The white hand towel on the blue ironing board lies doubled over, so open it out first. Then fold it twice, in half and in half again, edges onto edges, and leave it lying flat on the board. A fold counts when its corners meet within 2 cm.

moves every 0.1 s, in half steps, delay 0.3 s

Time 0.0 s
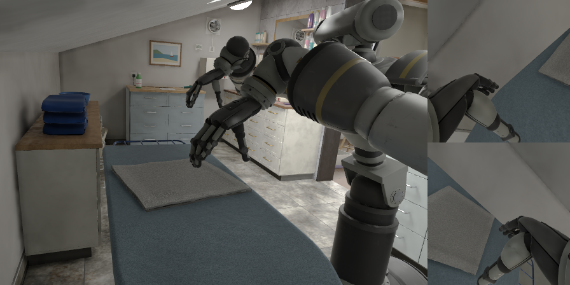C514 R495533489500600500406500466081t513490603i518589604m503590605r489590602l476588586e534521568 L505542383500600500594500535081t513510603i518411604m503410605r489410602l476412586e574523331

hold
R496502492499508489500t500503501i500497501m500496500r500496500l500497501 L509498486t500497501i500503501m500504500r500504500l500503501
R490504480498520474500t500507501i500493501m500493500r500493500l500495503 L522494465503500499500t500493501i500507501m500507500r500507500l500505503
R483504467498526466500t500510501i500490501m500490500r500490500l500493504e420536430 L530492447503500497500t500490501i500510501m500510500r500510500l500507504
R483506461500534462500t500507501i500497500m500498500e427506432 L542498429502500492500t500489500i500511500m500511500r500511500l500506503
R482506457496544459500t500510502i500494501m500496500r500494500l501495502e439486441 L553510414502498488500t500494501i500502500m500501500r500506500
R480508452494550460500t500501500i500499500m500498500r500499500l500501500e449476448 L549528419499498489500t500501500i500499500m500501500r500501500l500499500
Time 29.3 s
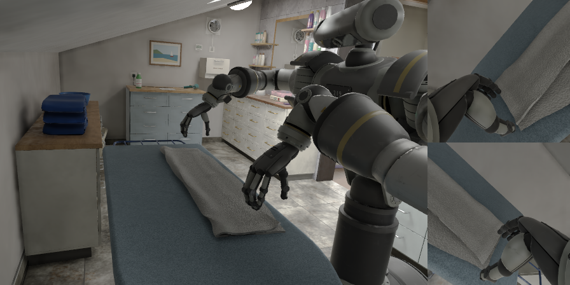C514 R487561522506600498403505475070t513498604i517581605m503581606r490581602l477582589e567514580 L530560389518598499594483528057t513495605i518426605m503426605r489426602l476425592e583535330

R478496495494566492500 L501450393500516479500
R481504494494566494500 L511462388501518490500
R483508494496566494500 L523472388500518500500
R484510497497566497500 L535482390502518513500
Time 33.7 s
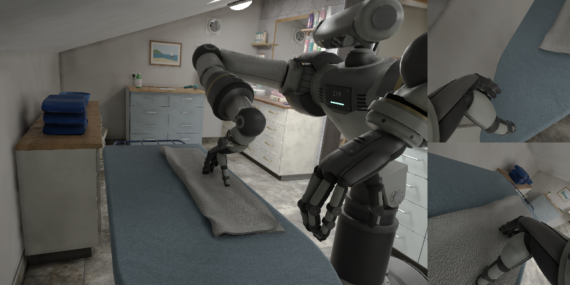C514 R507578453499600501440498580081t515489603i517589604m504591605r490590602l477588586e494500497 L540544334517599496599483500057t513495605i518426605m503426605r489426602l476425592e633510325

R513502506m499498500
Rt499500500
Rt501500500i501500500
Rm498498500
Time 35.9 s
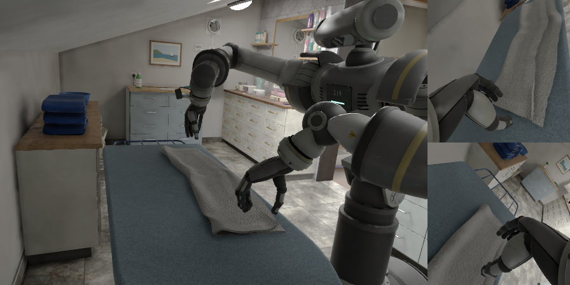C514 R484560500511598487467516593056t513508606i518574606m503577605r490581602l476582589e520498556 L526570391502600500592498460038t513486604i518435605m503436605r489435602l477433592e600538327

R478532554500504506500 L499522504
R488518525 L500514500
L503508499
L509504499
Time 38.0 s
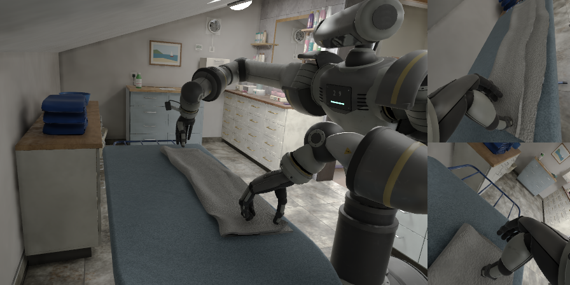C514 R475575520504599486472515595060t513503605i518577606m503574605r490576602l477579590e527507563 L530574395501600500591499459039t512487605i518436605m503436605r489435602l477433592e603537326

R502506494t500504500i500496500m500495500r500495500l500493501 L493434437506498483500
R502506492t500504500m500495500r500495500l500494500 L492442426506498481500
R503506490t500504500m500495500r500495500l500495500 L497448419506498483500
R503504490t500504500m500495500r500495500l500496500 L502456416503498484500
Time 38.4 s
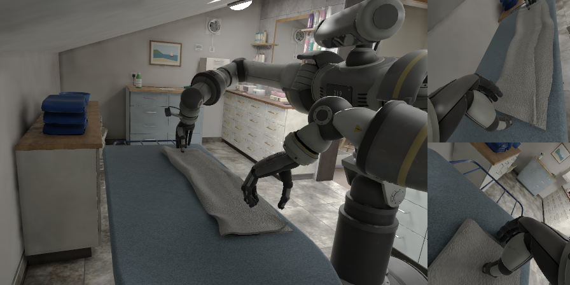C514 R475578520503599487472514595052t513507605i517576605m503568605r490569602l477573592e526507563 L529561386508600502591493460038t513486604i518435605m503436605r489435602l477433592e605528324

R502504492t500504500m500495500r500495500l500495500 L507460414502496486500
R502504492t500504500i501494500m500495500r500495500 L511466413501496490500
R505504491t500504500m500495500r500495500l500496500 L518470411499496496500
Rt500504500m500495500r500495500l500495500 L526476412496496501500
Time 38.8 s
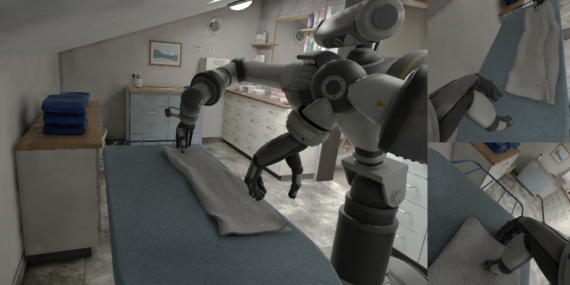C514 R475578518503599487472514595045t513512605i517576605m504563605r490563602l477567592e525507562 L529550368521598506591483461038t512486604i518435605m503436605r489435602l477433592e610522322

Rt500504500i500494500m500495500r500495500l500495500 L534480414494496504500
Rt500505500i500494500m500495500r500495500l500495500 L536488419493496508500
Rt500505500m500495500r500495500l500495500 L534496427493496510500
R500504500t500506500i500494501m500495500r500495500l500495500 L528506440496498507500
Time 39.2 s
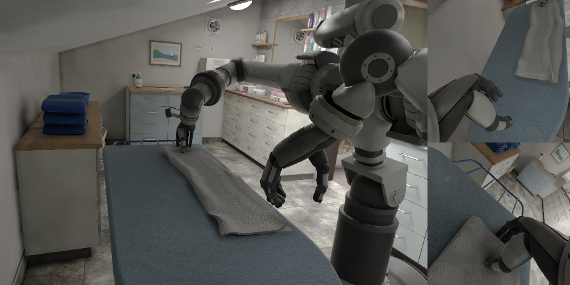C514 R476578517503599487472514595036t513516605i518573605m504557605r490557602l477561592e525507562 L534544349522597506591481464038t512486604i518435605m503436605r489435602l477433592e620517322

Rt500506500m500495500r500495500l500495500 L518512456496498505500
Rt500507499i500495500m500494499r500495500l500494500 L509510478
Rt500507500i500495500m500494500r500495500l500494500
Rt500507500i500494500m500495500r500494500l501494500 L498500499
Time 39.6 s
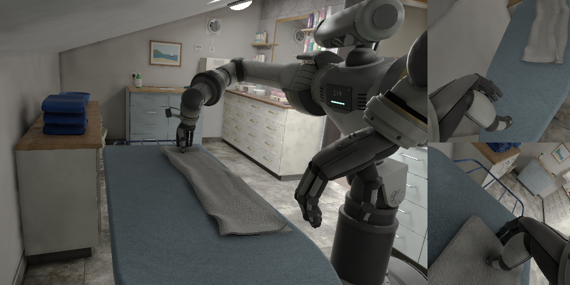C514 R476578517503599486472514595028t513520605i518568605m504551606r490551602l476555592e525507562 L541544334516599502593485467038t512486604i518435605m503436605r489435602l477433592e631511324

Rt500507500m500495500r500494500l501494500
Rt500509499i500494500m500494500r500494500l500494500
Rt500505498i500493499m500494499r500494499l500494500 L499500502
Rt500504499i500493500m500494499l500495500
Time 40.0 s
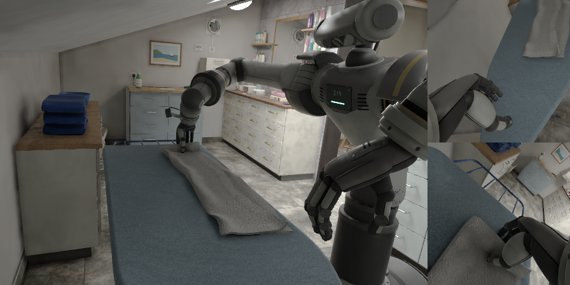C514 R476578517503599486472514595019t513523606i518563606m504545606r490545603l477547592e525507562 L541544332516599501593486467038t512486604i518435605m503436605r489435602l477433592e632510325

Ri500494500m500497499
Ri500495500
Rt500505499i500494500r500499500 L499500502
Ri500494500
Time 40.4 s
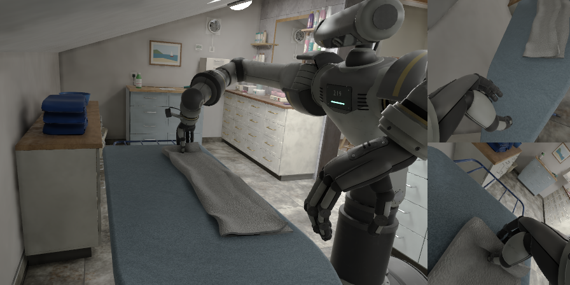C514 R476578517504599486472515595013t512523606i518555605m503542607r490539602l476541592e525507562 L541544332516599501593486467038t512486604i518435605m503436605r489435602l477433592e632510325

Ri500494500
Ri500494500
Ri500494500
Ri500493499
